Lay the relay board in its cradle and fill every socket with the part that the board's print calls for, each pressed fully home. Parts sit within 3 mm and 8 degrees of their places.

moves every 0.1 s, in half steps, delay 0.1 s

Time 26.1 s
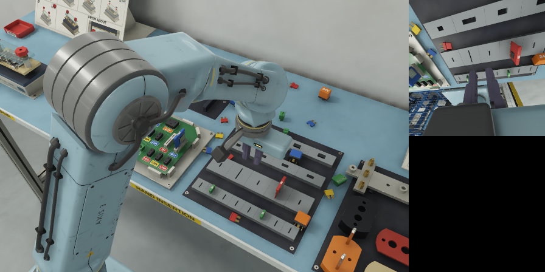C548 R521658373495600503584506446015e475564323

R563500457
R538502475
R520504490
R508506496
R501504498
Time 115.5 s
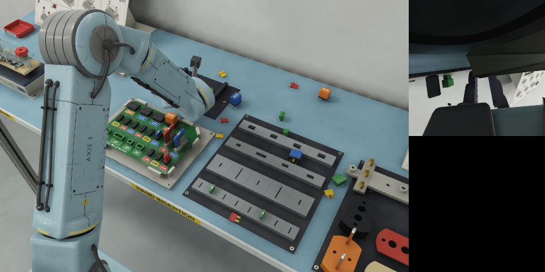C548 R483675449493564577400500490018e449580373

R495440494495498494500
R482440487486494485500e467462454
R472458480475490477500e453466459
R468472477469490471500e441476470
R469484475468488469500e426490486
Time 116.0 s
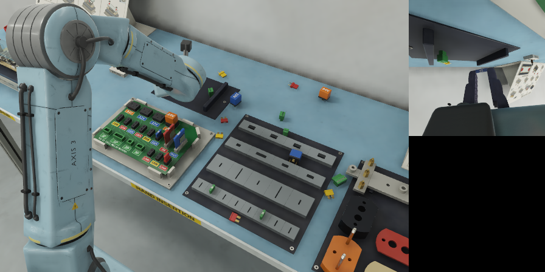C548 R479663445498574567402512484018e439571362

R466496475465486470500e421502500
R467504474462486470500e419510506
R468504472464486471500e418516508
R462502470459482471500
R456500468452480470500
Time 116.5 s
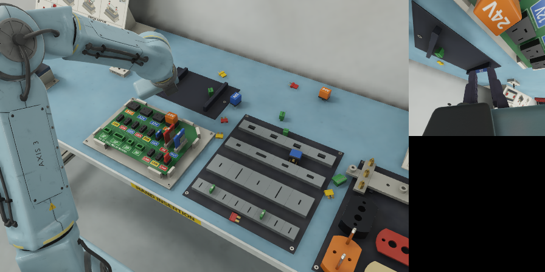C548 R469662437515591538413530461018e418574362

R455498467448478470500
R454498462442476468500
R450498454430472467500
R446500451426472469500
R447502454429474476500
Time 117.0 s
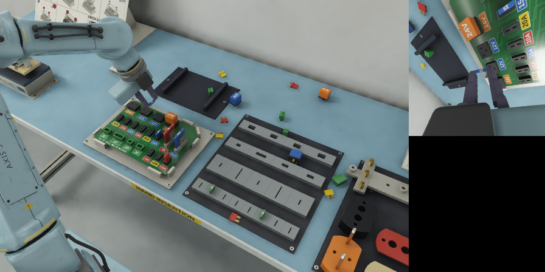C548 R456661426538592492435521427018e396585366

R452506460440478481500
R469516475458486490500
R484520488476494495500
R492518497
R496510499
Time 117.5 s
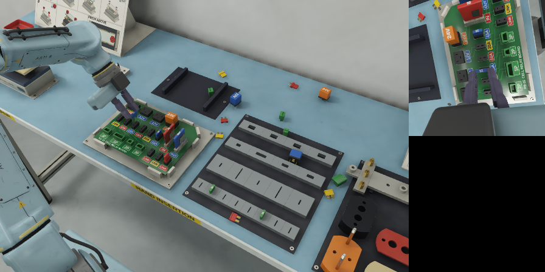C548 R449664420549581468446500416018e389592369

hold
hold
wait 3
R500502500
R500504500
R500508500
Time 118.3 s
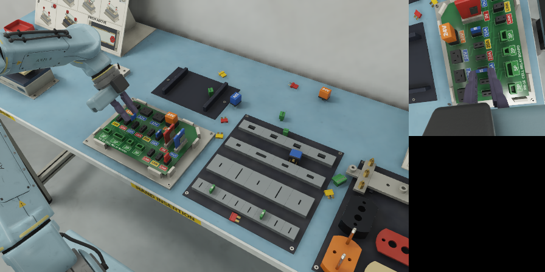C548 R448665420549581468446500416018e389593369

R501510498
R501510498
R498508499
R498506499
R500506500
